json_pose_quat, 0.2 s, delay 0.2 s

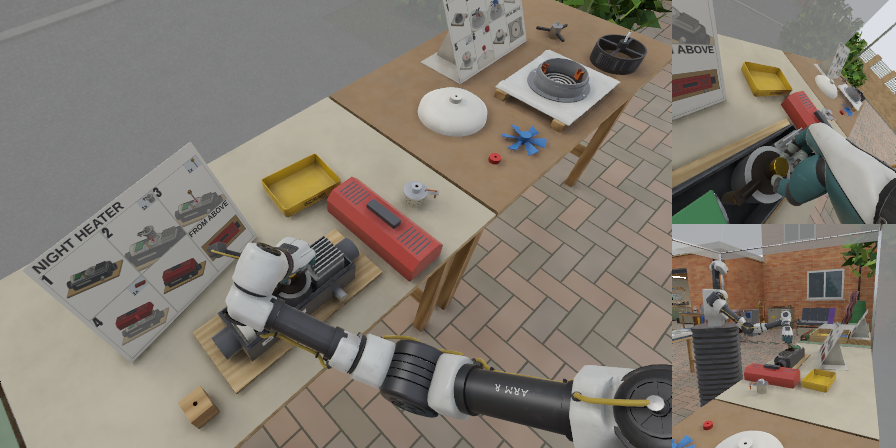R 560 -402 134, -1 1 -100, -4 -100 -1, 10, tips 15 30 124, 15 66 125, 7 43 71, -10 40 63, -21 39 57. Base. Camera 314 2 931, 19 -56 -80, -95 -31 -1
{"arm": {"position": [0.560, -0.402, 0.134], "rotation": [0.004, -1.000, 0.021, 0.005], "gripper": 0.010, "thumb": [0.015, 0.030, 0.124], "index": [0.015, 0.066, 0.125], "middle": [0.007, 0.043, 0.071], "ring": [-0.010, 0.040, 0.063], "little": [-0.021, 0.039, 0.057]}, "base": [0.000, 0.000, 0.000]}

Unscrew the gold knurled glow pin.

{"arm": {"position": [0.562, -0.401, 0.134], "rotation": [0.001, -0.910, -0.415, 0.002], "gripper": 0.000, "thumb": [0.016, 0.035, 0.123], "index": [0.016, 0.057, 0.123], "middle": [0.007, 0.043, 0.065], "ring": [-0.010, 0.040, 0.059], "little": [-0.021, 0.040, 0.054]}, "base": [0.000, 0.000, 0.001]}
